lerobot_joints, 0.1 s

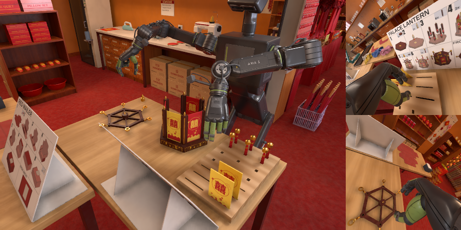R joints 126 66 -117 101 71 -76 66, 523 -399 244, 1 1 -100, 86 -51 0, 52, tips 15 13 124, 24 81 126, 6 80 125, -10 40 66, -21 39 59. L joints 111 28 -116 82 73 -73 87, 621 194 182, 0 1 -100, -87 -50 0, 25, tips 15 -27 124, 23 -66 125, 6 -67 125, -10 -40 66, -22 -39 60. Torso joints 408. Base. Camera 1169 531 626, -63 -59 -50, -68 73 0
{"right_j1.pos": 126.0, "right_j2.pos": 65.7, "right_j3.pos": -117.0, "right_j4.pos": 101.4, "right_j5.pos": 71.5, "right_j6.pos": -76.5, "right_j7.pos": 66.4, "right_grip.pos": 54, "right_thumb_x.pos": 15.0, "right_thumb_y.pos": 13.3, "right_thumb_z.pos": 124.2, "right_index_x.pos": 23.7, "right_index_y.pos": 80.7, "right_index_z.pos": 125.5, "right_middle_x.pos": 6.3, "right_middle_y.pos": 80.3, "right_middle_z.pos": 125.3, "right_ring_x.pos": -9.8, "right_ring_y.pos": 40.3, "right_ring_z.pos": 66.0, "right_little_x.pos": -21.4, "right_little_y.pos": 39.3, "right_little_z.pos": 59.2, "left_j1.pos": 110.9, "left_j2.pos": 28.1, "left_j3.pos": -115.9, "left_j4.pos": 82.0, "left_j5.pos": 72.6, "left_j6.pos": -73.3, "left_j7.pos": 87.3, "left_grip.pos": 26, "left_thumb_x.pos": 15.5, "left_thumb_y.pos": -26.8, "left_thumb_z.pos": 124.1, "left_index_x.pos": 23.3, "left_index_y.pos": -66.3, "left_index_z.pos": 125.0, "left_middle_x.pos": 5.9, "left_middle_y.pos": -66.6, "left_middle_z.pos": 125.1, "left_ring_x.pos": -9.7, "left_ring_y.pos": -40.3, "left_ring_z.pos": 65.7, "left_little_x.pos": -21.6, "left_little_y.pos": -39.3, "left_little_z.pos": 59.6, "t1.pos": 408.0, "forward.pos": 0.0, "left.pos": 0.0, "turn_left.pos": 0.0}

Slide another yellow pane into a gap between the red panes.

{"right_j1.pos": 126.0, "right_j2.pos": 65.8, "right_j3.pos": -117.0, "right_j4.pos": 101.4, "right_j5.pos": 71.5, "right_j6.pos": -76.4, "right_j7.pos": 66.4, "right_grip.pos": 54, "right_thumb_x.pos": 15.2, "right_thumb_y.pos": 13.3, "right_thumb_z.pos": 124.2, "right_index_x.pos": 23.7, "right_index_y.pos": 80.6, "right_index_z.pos": 125.6, "right_middle_x.pos": 6.1, "right_middle_y.pos": 80.7, "right_middle_z.pos": 125.2, "right_ring_x.pos": -9.9, "right_ring_y.pos": 40.3, "right_ring_z.pos": 66.0, "right_little_x.pos": -21.1, "right_little_y.pos": 39.1, "right_little_z.pos": 59.3, "left_j1.pos": 106.8, "left_j2.pos": 34.2, "left_j3.pos": -113.8, "left_j4.pos": 74.0, "left_j5.pos": 73.9, "left_j6.pos": -60.1, "left_j7.pos": 63.4, "left_grip.pos": 26, "left_thumb_x.pos": 15.6, "left_thumb_y.pos": -26.9, "left_thumb_z.pos": 124.2, "left_index_x.pos": 22.6, "left_index_y.pos": -66.3, "left_index_z.pos": 125.1, "left_middle_x.pos": 5.7, "left_middle_y.pos": -66.6, "left_middle_z.pos": 125.1, "left_ring_x.pos": -9.7, "left_ring_y.pos": -40.3, "left_ring_z.pos": 65.0, "left_little_x.pos": -21.5, "left_little_y.pos": -39.3, "left_little_z.pos": 59.7, "t1.pos": 408.1, "forward.pos": 0.0, "left.pos": -0.1, "turn_left.pos": 0.0}
